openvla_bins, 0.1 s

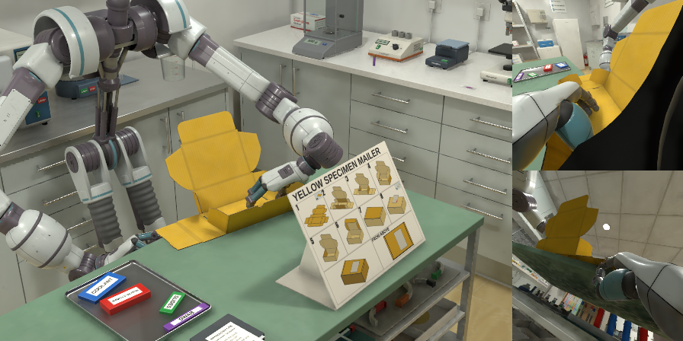R -276 267 2105, 95 32 -4, 27 -85 -46, 0, tips 45 96 117, 40 136 149, 7 50 80. L 30 92 2163, -28 65 70, 84 -18 51, 82, tips 24 -7 154, 30 -110 155, 7 -110 154. Base. Camera 1905, -2 -91 -42

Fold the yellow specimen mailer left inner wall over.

128 124 126 127 127 128 0 128 128 128 128 128 128 128 128 128 128 128 128 128 128 128 178 128 128 128 128 128 128 128 128 128 128 128 128
